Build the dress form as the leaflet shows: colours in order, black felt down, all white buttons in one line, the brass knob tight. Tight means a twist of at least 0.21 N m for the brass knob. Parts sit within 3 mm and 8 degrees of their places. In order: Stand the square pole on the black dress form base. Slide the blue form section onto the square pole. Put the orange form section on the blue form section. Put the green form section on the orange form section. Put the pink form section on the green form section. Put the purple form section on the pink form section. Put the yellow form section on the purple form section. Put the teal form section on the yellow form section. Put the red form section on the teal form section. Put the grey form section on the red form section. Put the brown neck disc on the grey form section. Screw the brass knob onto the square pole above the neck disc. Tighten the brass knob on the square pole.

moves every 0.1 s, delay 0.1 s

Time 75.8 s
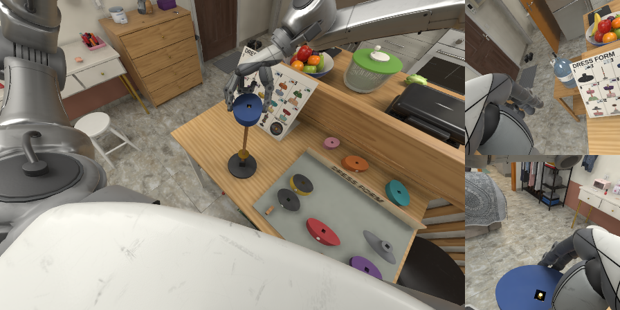C559 R509575335494590456402502518076t511505634i526598637m506596635r489544571e601507302 L452532385500600500470500405104t509510633i525388635m507387635r489387631e388546338

R501501498500500500500
R501501499500496501500
R500501499501499501500
R501502499500503500500
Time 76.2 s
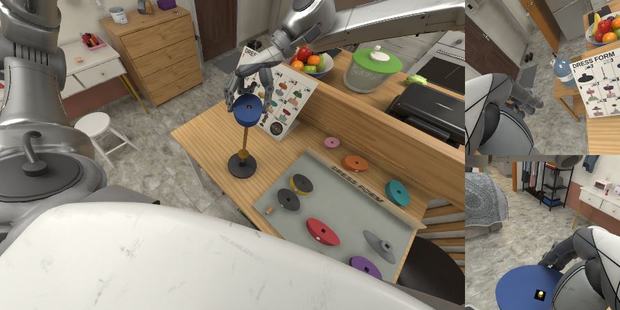C559 R509576335494590456401501517076t511505634i526598637m506596635r489544571e601508302 L452532385500600500470500405104t509510633i525388635m507387635r489387631e388546338

R502501498
R501501498500500500500
R500502498501499500500
R500502498
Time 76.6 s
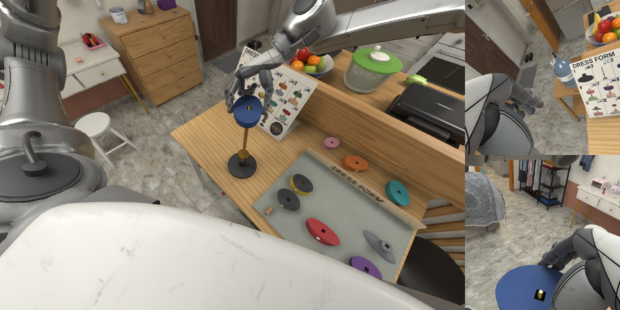C559 R509577335493590456402502518076t511505634i526598637m506596635r489544571e601509303 L452532385500600500470500405104t509510633i525388635m507387635r489387631e388546338

R501501499
hold
R501499498
hold
R501499498
